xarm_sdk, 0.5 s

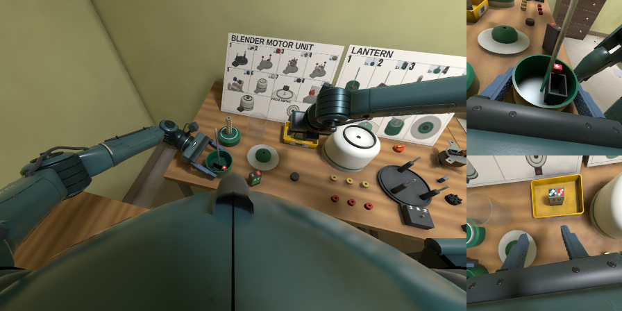R 487 -215 128, 47 -6 -88, -12 -99 0, 55. L 434 47 27, -38 -84 -38, -91 41 0, 91. Base. Head 0 55. Camera 101 0 551, 57 0 -82, 0 -100 0
right.set_servo_cartesian([487.2, -215.0, 127.8, 180.0, -28.1, -7.0])
right.set_gripper_position(426)
left.set_servo_cartesian([433.7, 47.3, 27.1, 179.7, -67.9, -114.1])
left.set_gripper_position(705)
base.move(0.0, 0.0, 0.0)
head.move(0.0, 55.0)

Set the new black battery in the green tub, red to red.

right.set_servo_cartesian([414.1, -157.0, 141.0, 179.9, -27.8, 5.7])
left.set_servo_cartesian([433.5, 47.3, 27.1, 179.6, -67.9, -113.9])
left.set_gripper_position(631)
